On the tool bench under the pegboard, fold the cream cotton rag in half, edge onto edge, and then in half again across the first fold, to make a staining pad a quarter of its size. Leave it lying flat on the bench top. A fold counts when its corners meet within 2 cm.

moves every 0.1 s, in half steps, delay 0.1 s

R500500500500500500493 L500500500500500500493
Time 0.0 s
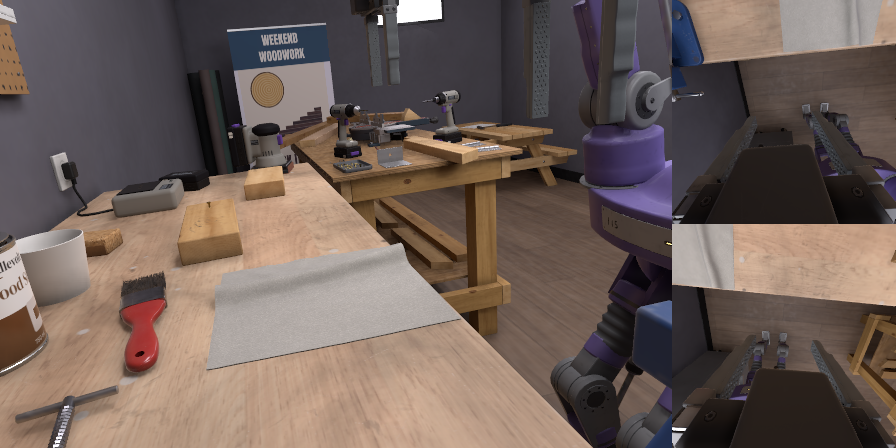C517 R519505441500600500479500598080e613448484 L550515350500600500479500598080e641445401

R499508487500490500500 L492506500500510500500
R495522466500472500480 L477518500500528500480
R491538445500454500500 L465532498500546500500
R487550429500440500487 L453542498500560500484
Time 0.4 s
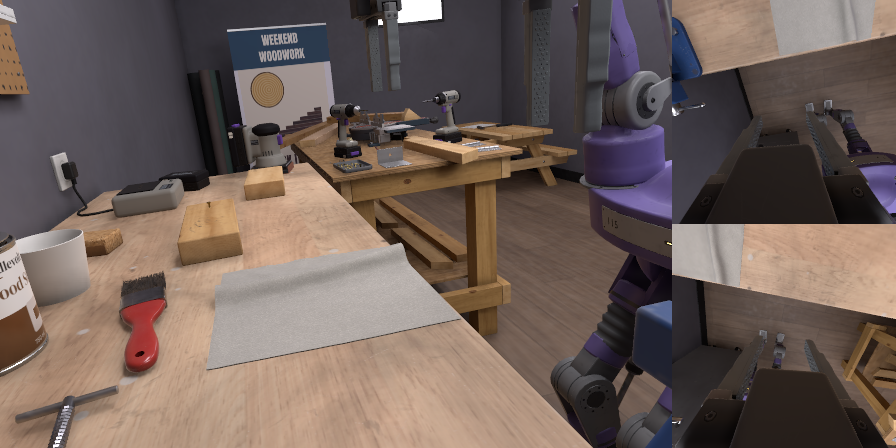C517 R518508436500600500465500594060e612448483 L547517350500600500492500600060e639445400

R486556422500432500500 L449546496500568500500
R487558421500430500488 L448546498500570500488
R489562422500430500500 L451548498500568500500
R489564425500432500491 L453550498500568500491
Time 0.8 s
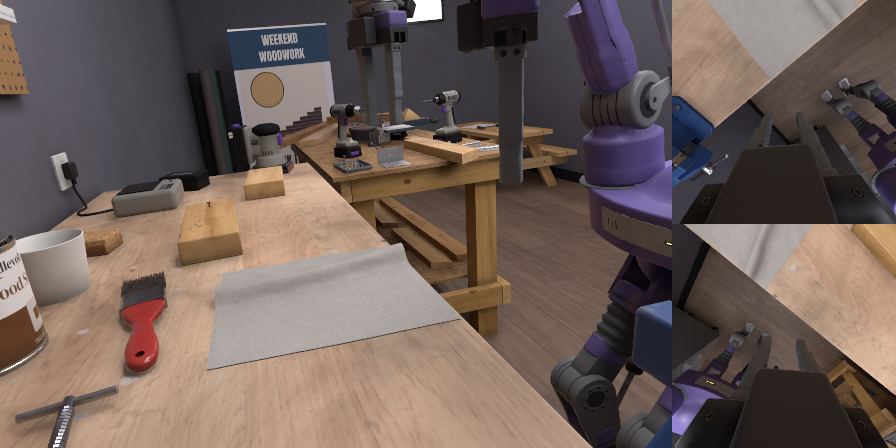C517 R516520420500600500425500566035e605453476 L536527350500600500541500591035e630449396

R489566428500432500500 L455552499500570500500
R489570430500430500500 L458554499500570500500
R490576438500430500500 L462558498500570500500
R493580446497430500500 L468560498500568500500
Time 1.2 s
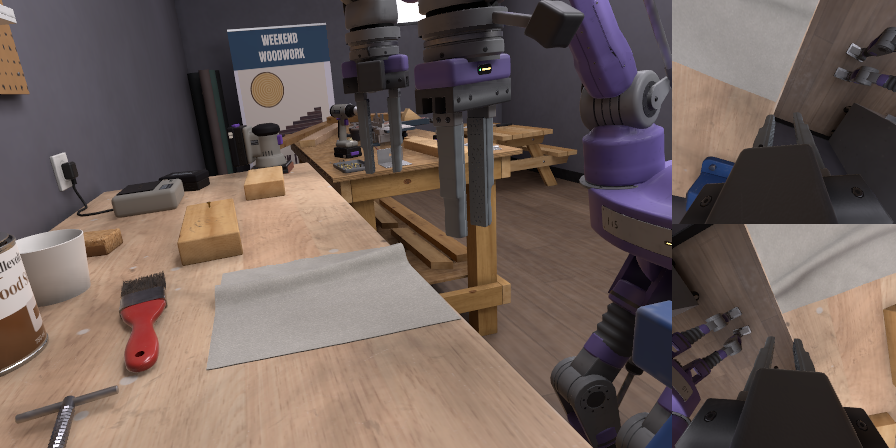C517 R513533406500600501403500526026e597461467 L528537350501600500577499564026e620455392

R494572462497440500500 L479554498500558503500
R496556479500456500500 L489542500500544503500
R499534493500474500500 L497524500500526500500
hold
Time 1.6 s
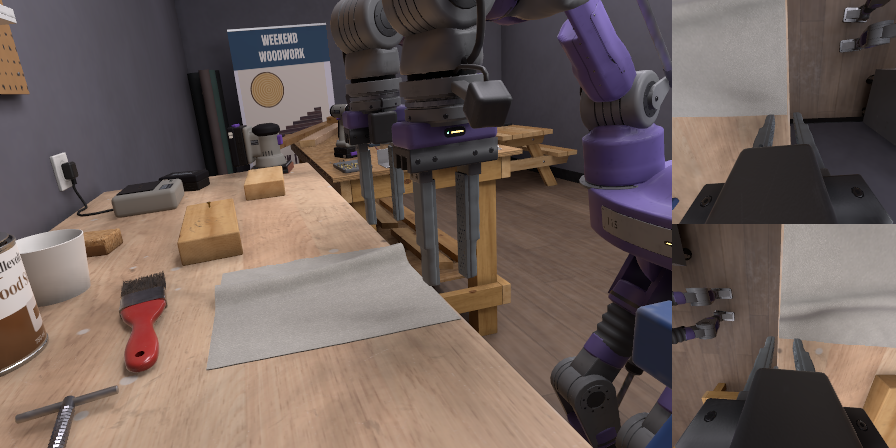C517 R512548398500600500401500483026e593467461 L523549349500600500596500526026e614459390

L500500500500502500500
hold
R500500500 L500500500
R500516500 L497514500500500500500
R497536500500502500500 L493536501500502500500
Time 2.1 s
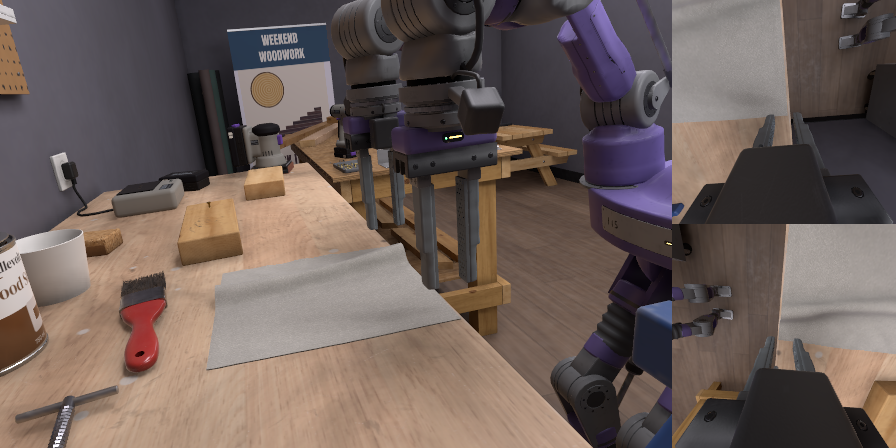C517 R512550398500600500402500478026e592468460 L522550349500600500598500522026e614459390

R494542500 L493544501
R497534500 L496534501
R500522500 L500520500
R500512500500500500491 L501512501500500500491
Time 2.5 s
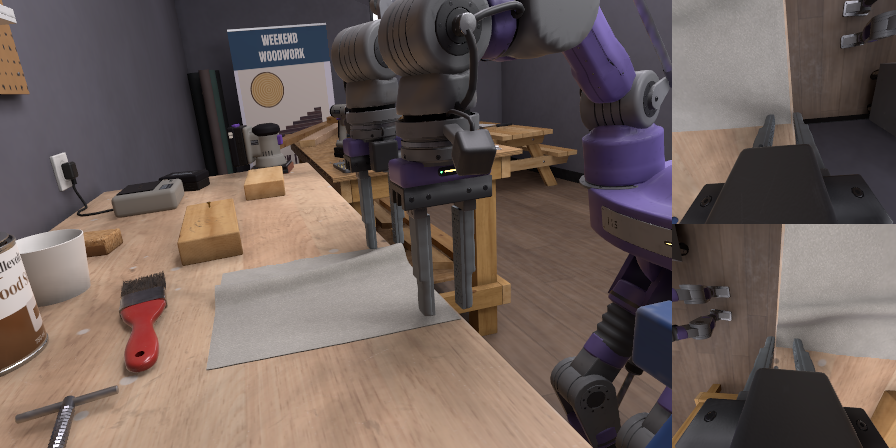C517 R511557398500600500402500479026e591470460 L521557349500600500598500521026e611461389

R497506500 L497506500
R493506498500500500483 L493506498500500500483
R490506498 L490506496
R490506498501500499495 L490506496501500499495
